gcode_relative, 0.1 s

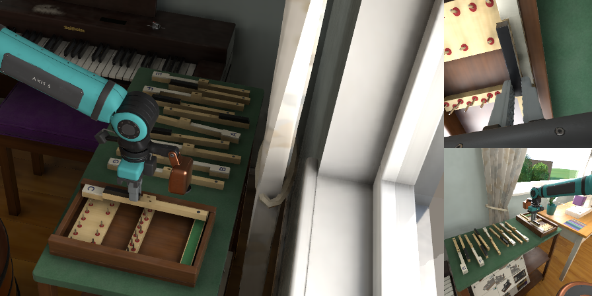R 650 -236 82, 0 1 -100, 37 93 1, 11. Camera 577 -1300 1137, 18 74 -65, 98 -17 9

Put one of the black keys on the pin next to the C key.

G91 G1 X-0.1 Y0.1 Z-2.5 A0.0 B0.0 C0.0 S0.0
